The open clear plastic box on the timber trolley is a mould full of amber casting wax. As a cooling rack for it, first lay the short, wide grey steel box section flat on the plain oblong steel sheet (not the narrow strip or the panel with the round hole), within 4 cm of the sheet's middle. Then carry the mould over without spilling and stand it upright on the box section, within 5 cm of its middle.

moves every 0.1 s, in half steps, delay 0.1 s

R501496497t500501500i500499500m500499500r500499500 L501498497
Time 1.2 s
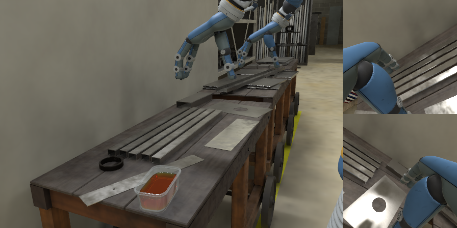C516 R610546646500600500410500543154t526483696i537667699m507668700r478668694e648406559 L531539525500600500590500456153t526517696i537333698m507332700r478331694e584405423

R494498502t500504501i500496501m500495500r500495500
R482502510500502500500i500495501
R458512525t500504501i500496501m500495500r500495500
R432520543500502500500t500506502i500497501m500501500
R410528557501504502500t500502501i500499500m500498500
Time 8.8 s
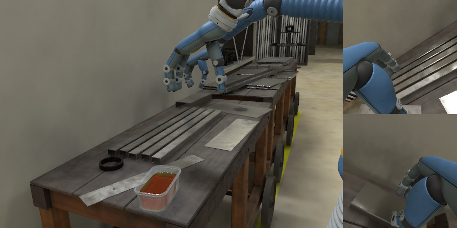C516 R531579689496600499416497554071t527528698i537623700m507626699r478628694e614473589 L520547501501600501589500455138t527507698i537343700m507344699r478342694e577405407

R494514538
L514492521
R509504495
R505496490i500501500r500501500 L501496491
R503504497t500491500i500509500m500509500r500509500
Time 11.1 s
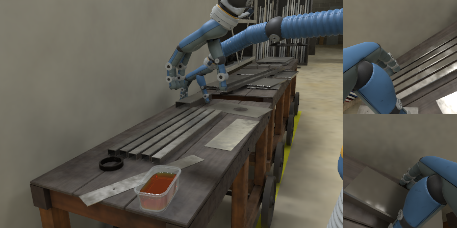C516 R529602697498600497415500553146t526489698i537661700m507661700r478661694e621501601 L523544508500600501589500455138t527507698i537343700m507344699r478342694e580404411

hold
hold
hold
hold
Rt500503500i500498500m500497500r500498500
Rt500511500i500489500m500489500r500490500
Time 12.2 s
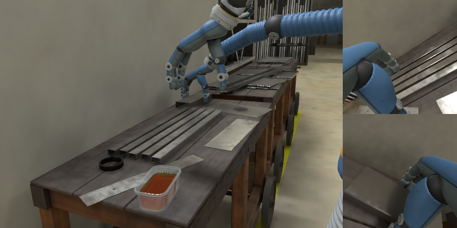C516 R529601696498600497415500553112t527505698i537643700m507643699r478644694e620500601 L523544508500600501589500455138t527507698i537343700m507344699r478342694e580404411

Rt500510500i500489500m500500499r500489500
Rt500509500i500503500m500502500r500501500
Rt500501500i500499500m500499500r500500499
Rt500512500i500492500m500494500r500498499
Rt501523498i500483499m500490499r500497500
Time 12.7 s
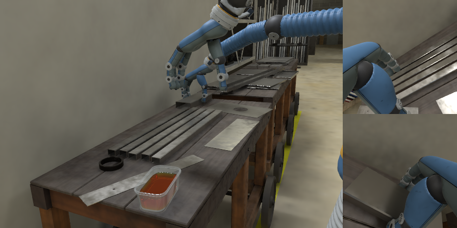C516 R529601696498600497415500553098t527515698i537639700m507639700r478638694e620500601 L523544508500600501589500455138t527507698i537343700m507344699r478342694e580404411

Rt502529497i500481499m500490499r500495500
Rt502530497i500480499m500488499
Rt501530496r500495500
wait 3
R507490495
R507488495
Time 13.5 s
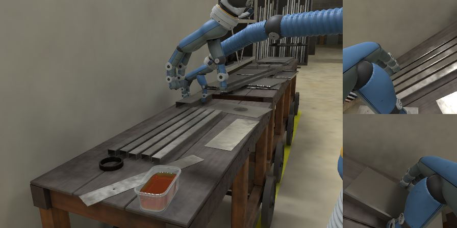C516 R529601696498600497415499552094t527517698i537636700m507637700r478637694e620500601 L523544508500600501589500455138t527507698i537343700m507344699r478342694e580404411

R507484495
R506480494
R506476494
R506472494
R506464494
R504458492
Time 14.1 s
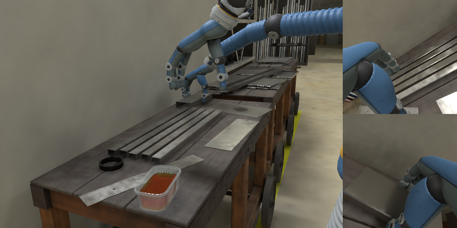C516 R530601696498600497415500553094t527517698i537636700m507636700r478636694e620498600 L523545508500600501589500455138t527507698i537343700m507344699r478342694e580404411

R504450492 L502498493
R502446493 L495502479
R504434492 L489508462
R504430494 L473518429
R504422492 L462528403
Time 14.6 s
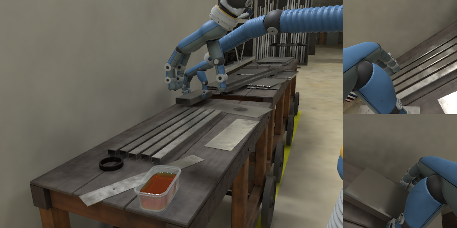C516 R529593696497600497415500553094t527516698i537636700m507636700r478636694e618492598 L521546504500600501589500455138t527507698i537343700m507344699r478342694e579404408

R505412485 L448534378
R510408473 L445538369500500500500
R514416449e481422458 L446538373
R520430425 L451536379
R529452401 L450536382498500501500e461540425
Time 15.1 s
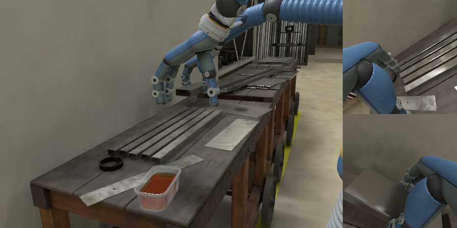C516 R531580690496600498415498553094t527516698i537636700m507636700r478636694e615475590 L510553480501600501589500454138t527507698i537343700m507344699r478342694e572409388

R536470379 L447538379
R541480363 L445544373
R543486351 L441550370
R542486347497496497500 L443558369499500503500e466562416
R542488347 L444566371e462574416
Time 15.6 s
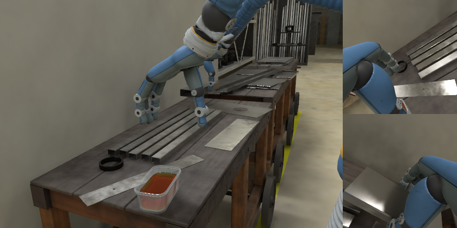C516 R538578664495600499416496553094t527516698i537636700m507636700r478636694e612451571 L499563455501600501588500453138t527507698i537343700m507344699r478342694e567418368

R538488349496494495500 L450574382e459582419
R538488349 L456578399e460584434
R537488351494494496500e502452423 L466570423e461576450
R538490349e522442448 L477556447e467564467
R537490347e535432468 L489536470
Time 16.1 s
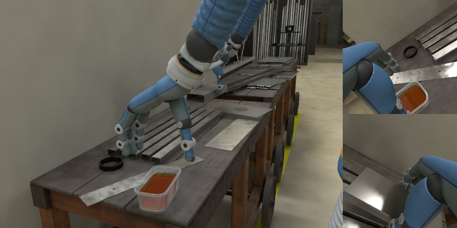C516 R545577635496600500415496552094t527516698i537636700m507636700r478636694e613437551 L490578435501600501588500453138t527507698i537343700m507344699r478342694e561433352

R536490343494494496500e541432471
R538492342494494496500e538440470
R540496342e536446470 L502496499
R543500345494494496500e537450474
R546500348e539454478
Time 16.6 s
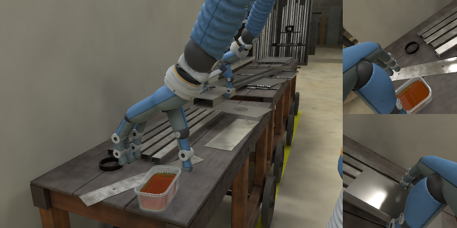C516 R552577605495600500414496550093t527516698i537636700m507636700r478636694e618426535 L489581433500600500588500453138t527507698i537343700m507344699r478342694e560436350

R546500348494494496500e539456478
R544498349e538460476
R542496349e538462476
R540496356492496496500e537466478
R538500368e531474487
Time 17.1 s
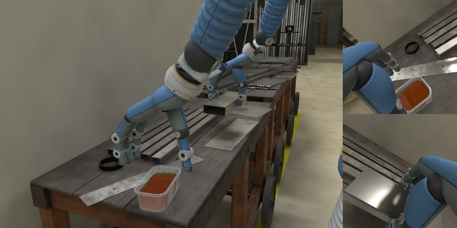C516 R560578576496600500413496549093t527516698i537636700m507636700r478636694e624418520 L489581434500600500588500453138t527507698i537343700m507344699r478342694e560436350

R535506384e521484495
R528516405495496498500e507496508
R520526429495496498500e493508524
R512528456e484518538
R505524477e482520545
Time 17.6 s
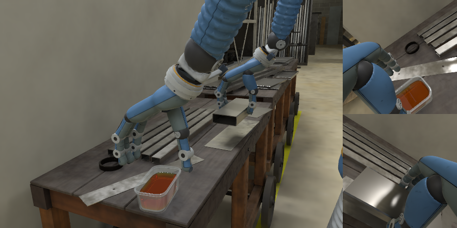C516 R565583557497600499412497547093t527516698i537636700m507636700r478636694e625418514 L489581433500600500588500453138t527507698i537343700m507344699r478342694e560436350

R503514490e486516543
R503502497e490512533
R502492499e495508521
Re498506513
R502488499
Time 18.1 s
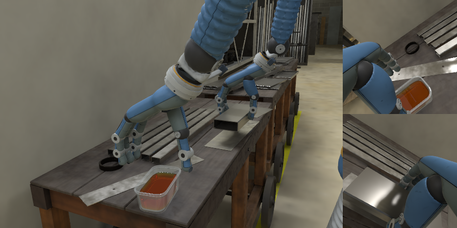C516 R566586556497600497412499547093t527516698i537636700m507636700r478636694e624419519 L489581434500600500588500453138t527507698i537343700m507344699r478342694e560436350

hold
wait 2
R503488503 L504494501
R502490506 L507492502
hold
hold
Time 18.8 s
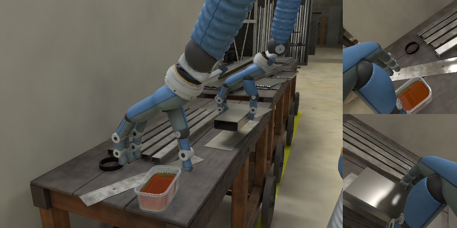C516 R566587556497600497412499547093t527516698i537636700m507636700r478636694e623419520 L489580434500600500588500453138t527507698i537343700m507344699r478342694e560436350

hold
L502496499
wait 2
R503494501 L502504499500496500500
R503506503e487520517 L501518496500490500500
R501522504e476530530 L502542493500482500500
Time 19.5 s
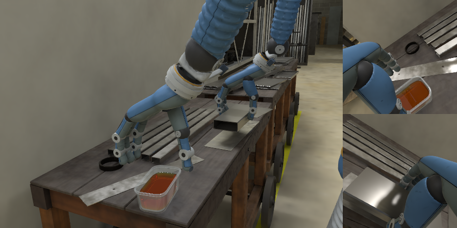C516 R565588557497600497412499547093t527516698i537636700m507636700r478636694e622420520 L489581433500600500589500455138t527507698i537343700m507344699r478342694e559436350

R499536504e469540545 L502566493500478500500
R499540504e467544552 L503578497500478500500
R502538506e471542555 L504576499501482502500
R502530506e476536553 L504560501503488501500
R503522503e482532545 L504540501503494501500
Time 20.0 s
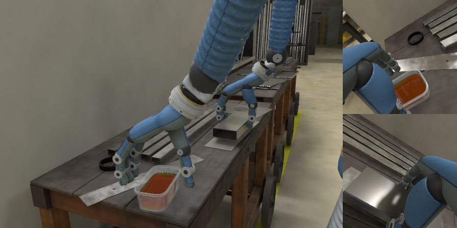C516 R565598558497600497412499547093t527516698i537636700m507636700r478636694e616427530 L489596433500600500595500468138t527507698i537343700m507344699r478342694e552451348

R503512501500502500500e488526538 L504522501
R503504501e494520530
R503496501e496514525
R503494501e495512517
Re494512508
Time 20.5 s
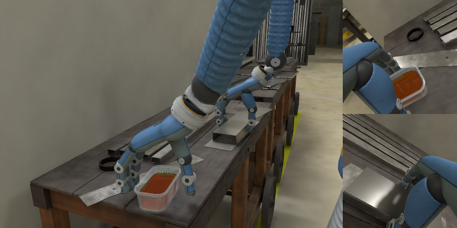C516 R565600558498600497412499547093t527516698i537636700m507636700r478636694e615429536 L489599433500600501595500469138t527507698i537343700m507344699r478342694e551454347

hold
hold
R503488501
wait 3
R503486501
R503486501500500500500
hold
hold
R502498499t501528497i500483499r500496500 Lt500499500i500502500m500502500r500502500
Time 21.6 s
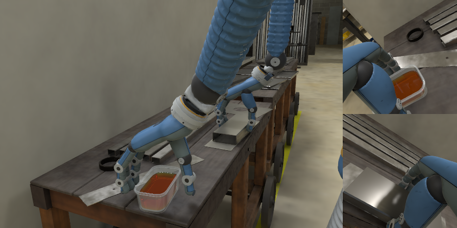C516 R565600558498600497412500548093t527516698i537636700m507636700r478636694e616429536 L489599433500600501595500469138t527507698i537343700m507344699r478342694e551454347

Rt500513500i500492500m500496500r500498500 Lt500490500i500511500m500511500r500510500
Rt500499500i500501500m500501500r500501500 Lt500488500i500512500m500512500r500512500
Rt500498500i500502500m500502500r500502500 Lt500489500i500512500m500512500r500512500
Rt500498500i500503500m500503500r500504500 Lt499490500i500512500m500512500r500512500
Rt500497500i500504500m500504500r500504500 Lt499490500i500512500m500512500r500512500
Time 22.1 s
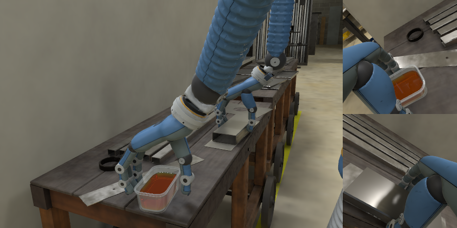C516 R565600558498600497412499548099t527513698i537638700m506638700r478638694e615429536 L489599433500600501595500469108t527493698i537360700m507359699r478358694e551454348

Rt500491500i500508500m500508500r500507500 Lt500490500i500512500m500512500r500512500
Rt500492500i500505500m500505500 Lt500491500i500512500m500512500r500512500
Rt499495500i500502500 Lt500491500i500512500m500512500r500512500
Lt500491500i500512500m500512500r500512500
Lt500490500i500498500m500498500r500505500
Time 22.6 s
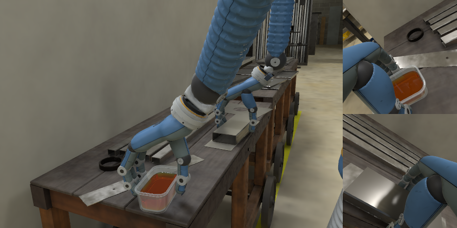C516 R565600558498600497412499548113t527505698i537644700m506644700r478644694e615429536 L489599433500600501595500469076t526479698i537378700m507378700r478377694e551454348

R503496501m501500500 Lt500501500i500501500m500499500r499500500
Lt500494499i500504499m500501499r500501500
Lt501488499i500510499m500506499
Lt501484498i500510499m500506499
Lr500503499
Lt501482498i500511499m500507499
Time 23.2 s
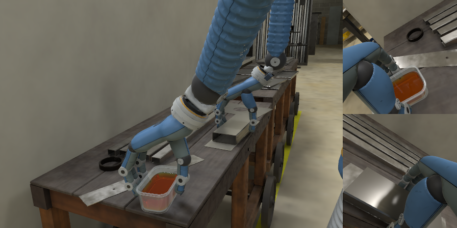C516 R565600558498600497412499548113t526505698i537644700m507644700r478644694e616429536 L489599433500600501595500468073t527478698i537378700m507378699r478378694e551455347

R503488501e504498511 L502494499
R503474501501500502500e515484524 L502490499
R502442506 L504486499t500483498m500506499
R501406510 L504482499
R493386534 L504472501
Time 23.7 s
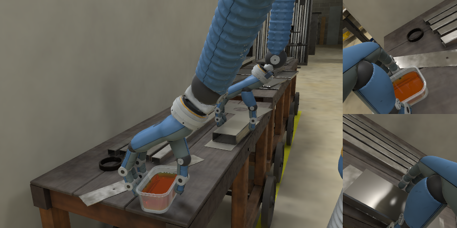C516 R565596558497600498412498548113t526505698i537644700m507644700r478644694e621423538 L489599432500600501595500469073t527477698i537378700m507378700r478378693e551454347

R485382565 L504462501
R478404599 L505446502
R474430626 L506432506
R472454642498502501500 L514422523e518440526
R470468649 L527418541e516436539
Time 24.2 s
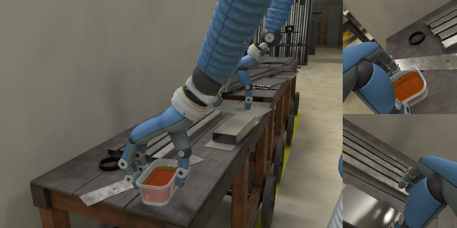C516 R561577574498600498412499547113t526505698i537644700m507644700r478644694e635411551 L490591433500600501595501468073t527477698i537378700m507378700r478378693e555446347

R468476649 L545428567497502499500e504444558
R465480648501504504500 L560442591e491452577
R465484648 L570464609497504499500e476466595
R465486646 L572478619e469478604
R463486649503504503500 L575490622499506498500
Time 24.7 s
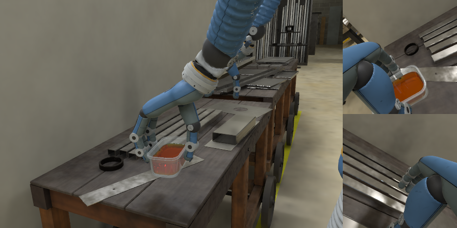C516 R554573603499600496412501548113t526505698i537644700m507644700r478644694e641416573 L499579448499600501595501468073t527477698i537378700m507378700r478378693e554437360

R463486649 L575496622500508500500
R465482646 L577498623502508499500
R467480641504504505500 L577498623502508499500e472502618
R474482619 L577496623501508497500e476504619
R480486592 L578494625501508497500e483504620
